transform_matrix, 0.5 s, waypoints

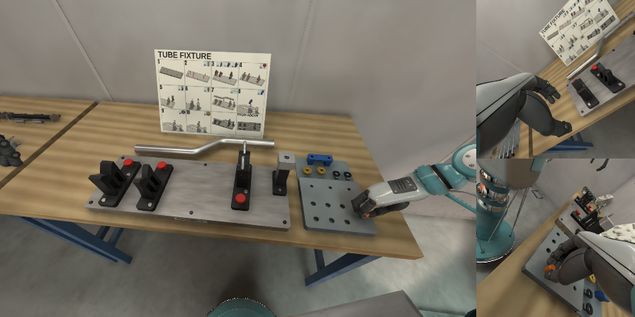R 301 -379 894, 0 -1 -100, 28 96 -1, 10, tips 15 34 125, 24 58 126, 6 59 126. L 399 361 1096, 0 0 -100, -98 18 0, 53, tips 15 -13 125, 24 -81 126, 6 -80 125. Base. Camera 155 -13 1337, 66 -11 -75, -17 -99 0
right matrix: -0.961 0.277 0.000 0.301 0.277 0.961 -0.009 -0.379 -0.003 -0.009 -1.000 0.894; gripper: 0.010; thumb: 0.015 0.034 0.125; index: 0.024 0.058 0.126; middle: 0.006 0.059 0.126
left matrix: -0.179 -0.984 0.001 0.399 -0.984 0.179 -0.002 0.361 0.002 -0.001 -1.000 1.096; gripper: 0.053; thumb: 0.015 -0.013 0.125; index: 0.024 -0.081 0.126; middle: 0.006 -0.080 0.125
base: 0.000 0.000 0.000

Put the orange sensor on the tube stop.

right matrix: -0.961 0.277 0.000 0.301 0.277 0.961 -0.009 -0.379 -0.003 -0.009 -1.000 0.903; gripper: 0.000; thumb: 0.016 0.049 0.121; index: 0.023 0.054 0.124; middle: 0.006 0.054 0.124
left middle: 0.006 -0.081 0.125
